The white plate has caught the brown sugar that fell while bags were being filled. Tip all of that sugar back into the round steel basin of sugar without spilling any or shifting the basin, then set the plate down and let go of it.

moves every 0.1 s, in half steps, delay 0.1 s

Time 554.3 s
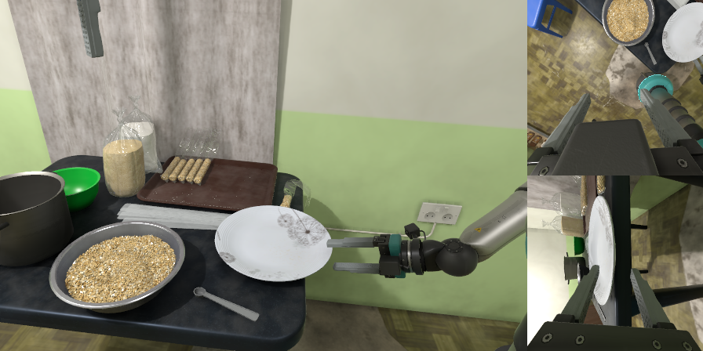C528 R546621391416537540534593485054e649562384 L453512324500600500578500563080e495467273

R539480479500500500511
R538482481e527480504
R534482482501500501511
R528484485
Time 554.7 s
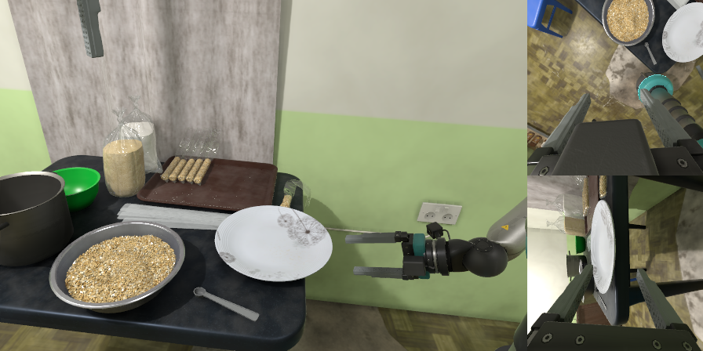C528 R554616386416537540534593485074e656558384 L453512324500600500578500563080e495467273

R524488487
R517492491
R510496496
R504498498
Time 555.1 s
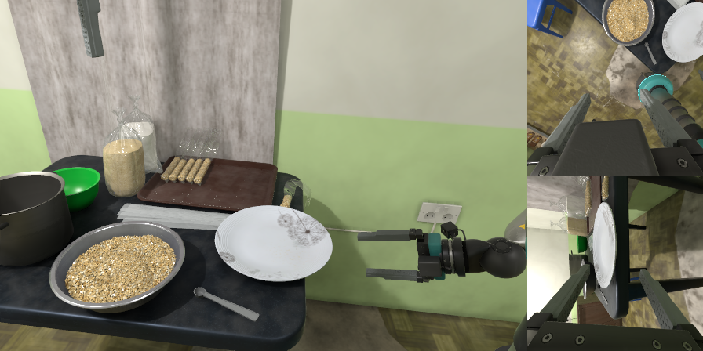C528 R559614384416537541534593485080e660555384 L453512324500600500578500563080e495467273

hold
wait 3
R501502499
hold
hold
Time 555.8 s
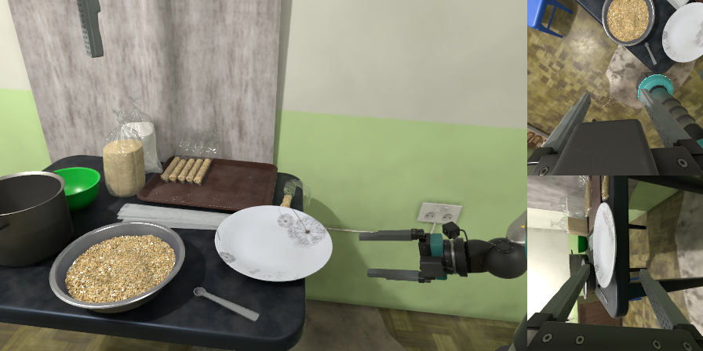C528 R560614384416537540534593485080e661555384 L453512324500600500578500563080e495467273

hold
hold
hold
hold
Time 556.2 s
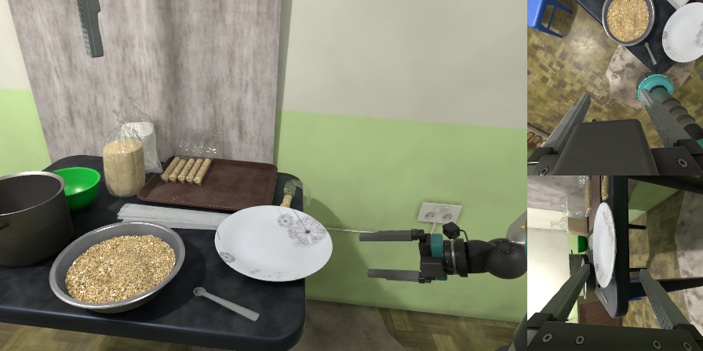C528 R560614384416537541534593485080e661555384 L453512324500600500578500563080e495467273

hold
hold
hold
hold
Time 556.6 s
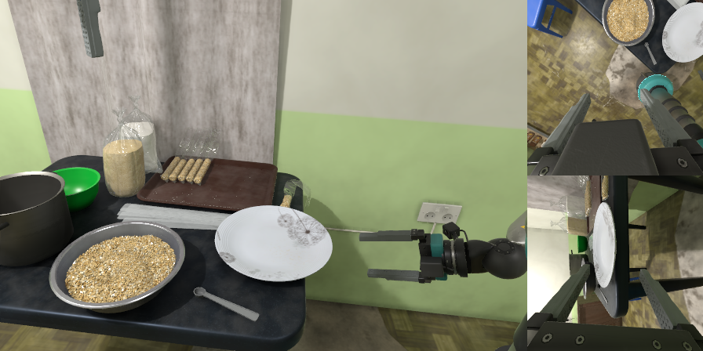C528 R560614384416537541534593485080e661555384 L453512324500600500578500563080e495467273

done
